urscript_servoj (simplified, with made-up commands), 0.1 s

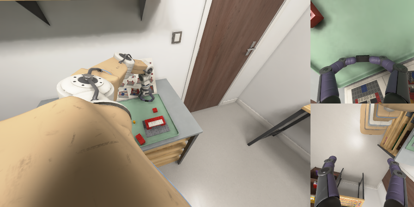R joints 150 27 -103 114 -83 54 84, 282 -200 420, 0 0 -100, 0 100 0, 126, tips 0 -74 146, 0 74 147. L joints 71 63 -102 46 -61 13 34, 330 627 4, 0 0 -100, -72 69 0, 28, tips 0 24 130, 0 -21 131. Torso joints 562. Base. Head 58 46. Camera 60 70 613, 37 59 -72, 84 -54 0
right: servoj([2.6239, 0.4694, -1.8029, 1.9857, -1.4514, 0.9475, 1.4626])
right: rq_move(0)
right: set_thumb([0.000, -0.074, 0.146])
right: set_index([0.000, 0.074, 0.147])
left: servoj([1.2345, 1.0922, -1.7857, 0.8092, -1.0672, 0.2308, 0.6009])
left: rq_move(198)
left: set_thumb([0.000, 0.024, 0.130])
left: set_index([0.000, -0.021, 0.131])
set_torso([0.562])
set_base([0.000, 0.000, 0.0000])
set_head([1.0062, 0.8000])

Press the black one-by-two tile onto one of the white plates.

left: servoj([1.2356, 1.0945, -1.7851, 0.8126, -1.0683, 0.2292, 0.6012])
left: rq_move(208)
left: set_thumb([0.000, 0.022, 0.129])
left: set_index([0.000, -0.018, 0.130])
